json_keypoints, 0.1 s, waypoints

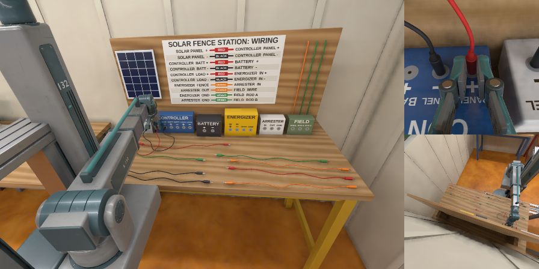R -33 749 60, 0 37 -93, -100 0 0, 11. Base. Camera 401 -263 673, -13 83 -54, 99 12 -5
{"arm": {"points": [-33.4, 704.4, 170.8, -17.7, 749.3, 59.5, -49.2, 749.2, 59.5]}, "base": [0.0, 0.0, 0.000]}

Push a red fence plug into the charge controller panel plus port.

{"arm": {"points": [-33.4, 702.0, 170.8, -9.3, 747.4, 59.8, -57.0, 747.6, 59.7]}}
